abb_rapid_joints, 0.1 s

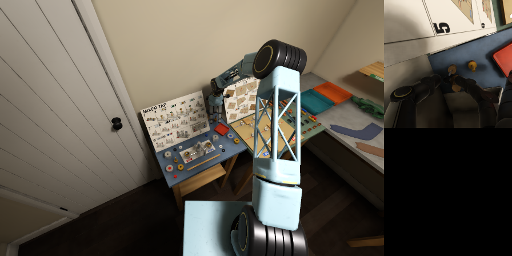R joints 10 54 21 86 -32 31 -159, 887 58 90, 24 3 -97, -97 -9 -24, 28, tips 0 -27 176, 30 124 158, 0 24 178, -30 125 157. Torso joints 580. Base. Camera 17 204 907, 64 1 -77, 1 -100 0
MoveAbsJ [9.8,54.2,21.0,85.9,-31.5,31.0,-159.1], vmax, fine, tool0;
g_MoveTo 27.6;
Set_thumb [0.0,-26.9,176.1];
Set_index [30.3,123.6,158.1];
Set_middle [0.0,24.0,178.3];
Set_ring [-30.3,124.8,156.8];
Set_torso [580.2];
Set_base [0.0,0.0,0.0];

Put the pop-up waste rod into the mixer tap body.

g_MoveTo 16.6;
Set_thumb [0.0,-21.0,176.1];
Set_index [30.3,125.1,157.4];
Set_middle [0.0,18.2,178.3];
Set_ring [-30.3,125.2,157.0];
